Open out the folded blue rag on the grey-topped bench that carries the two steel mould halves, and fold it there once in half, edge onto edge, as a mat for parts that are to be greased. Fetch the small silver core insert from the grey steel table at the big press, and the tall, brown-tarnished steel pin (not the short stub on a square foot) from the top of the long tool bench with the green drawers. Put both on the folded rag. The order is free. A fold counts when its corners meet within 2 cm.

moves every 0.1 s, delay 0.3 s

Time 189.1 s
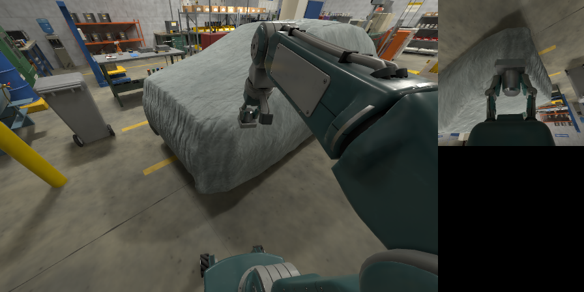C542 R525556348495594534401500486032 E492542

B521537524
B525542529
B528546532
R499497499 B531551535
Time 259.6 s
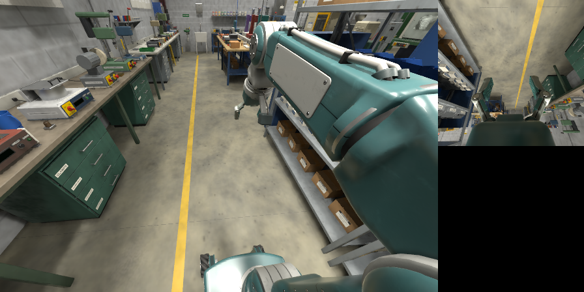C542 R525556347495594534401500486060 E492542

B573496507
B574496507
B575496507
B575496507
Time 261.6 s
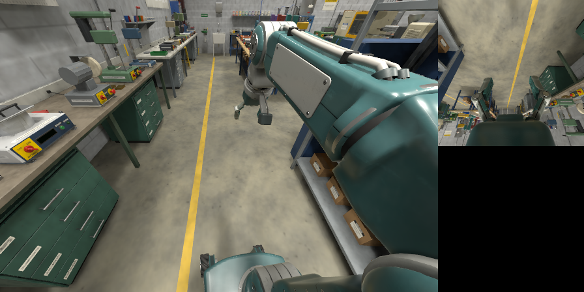C542 R525556347495594534401500486060 E492542

B534498503
B529498502
B524499502
B519499502
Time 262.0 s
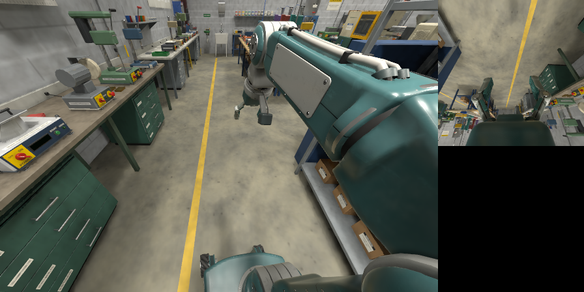C542 R525556347495594534401500486060 E492542

B514499502
B508499501
B504500501
B504499503
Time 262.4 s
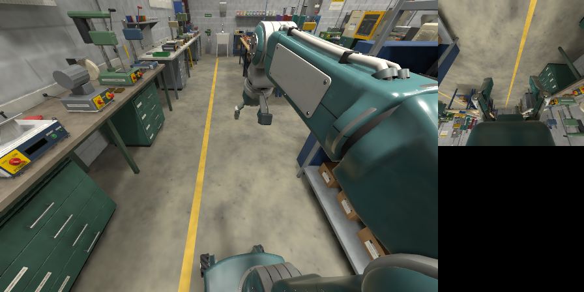C542 R525556347495594534401500486060 E492542

B509497508
B517495514
B525493520
B531492526
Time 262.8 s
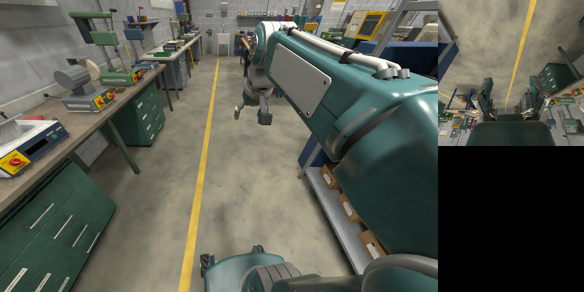C542 R525556347496594534401500486060 E492542

B538490532
B544488537
B550487542
B554486546
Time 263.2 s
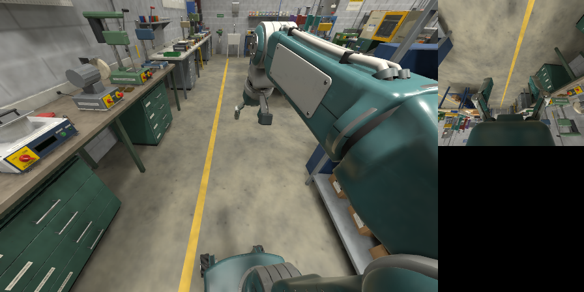C542 R525556347495594534401500486060 E492542

B558486549
B563485553
B566484556
B569483558
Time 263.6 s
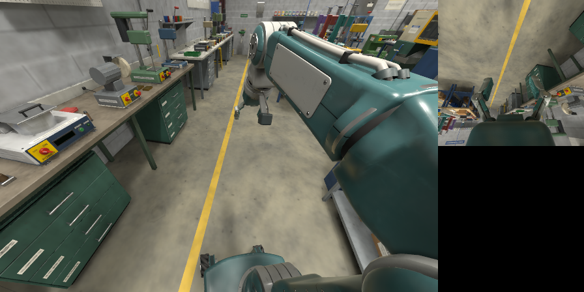C542 R525556347495594534401500486060 E492542

B570483559
B571483560
B571483560
B571483559
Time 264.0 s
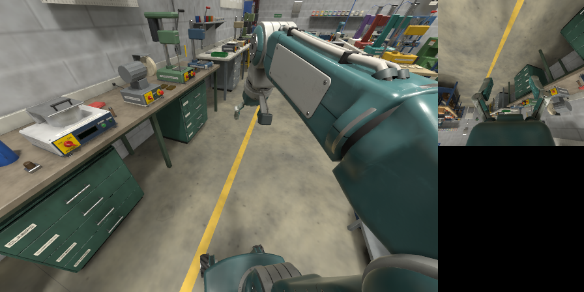C542 R525556347495594534401500486060 E492542

B569484558
B567484557
B564484555
B561485551
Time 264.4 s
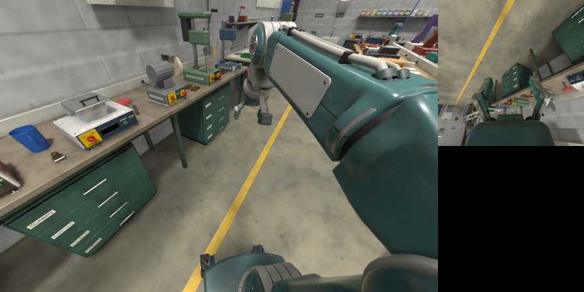C542 R525556347495594534401500486060 E492542

B557486548
B552487544
B546488540
B540489534
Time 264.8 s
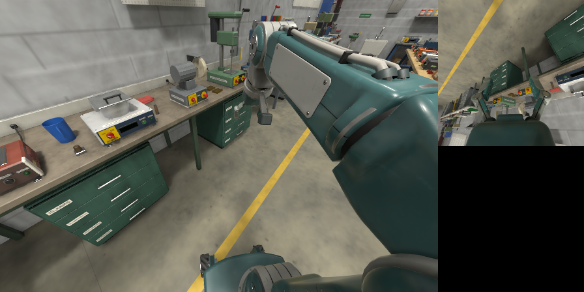C542 R524556347495594534401500486060 E492542

B534490529
B528492524
B521494518
B514496512
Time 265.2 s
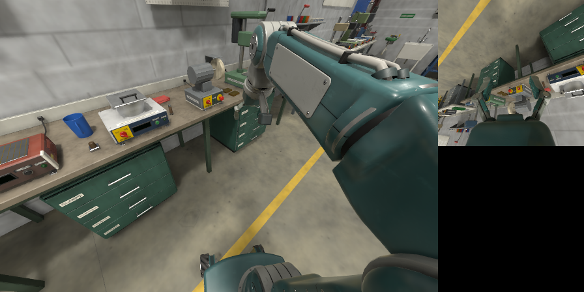C542 R525556347495594534401500486060 E492542

B507498506
hold
hold
hold
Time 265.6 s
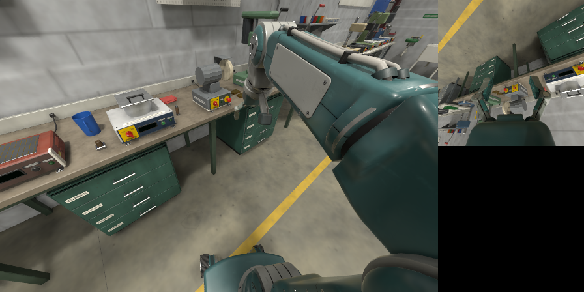C542 R525556347495594534401500486060 E492542

hold
hold
B502499501
B508497505
B516493510
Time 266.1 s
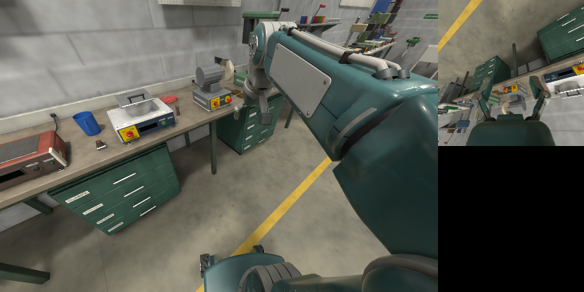C542 R525556347495594534401500486060 E492542

B524490514
B531487518
B537484522
B543482525
